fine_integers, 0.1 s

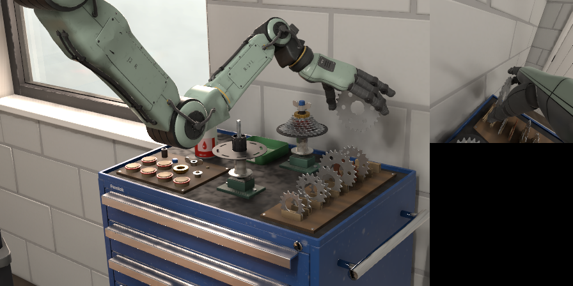R 802 188 181, 40 23 -89, 62 -78 8, 115, tips 25 24 153, 34 167 122, 4 152 145, -20 160 130. Base. Camera -190 -1109 656, 42 85 -33, 89 -46 -5
80239,18804,18123,-27954,-10171,-7229,11520,2521,2352,15347,3365,16718,12159,426,15208,14519,-2035,15954,12967,0,0,0

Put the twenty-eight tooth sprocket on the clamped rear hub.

78996,18612,18870,-27949,-11812,-6701,10203,2477,3372,15345,3358,16729,12145,507,14383,14901,-2024,15909,12970,5,0,0
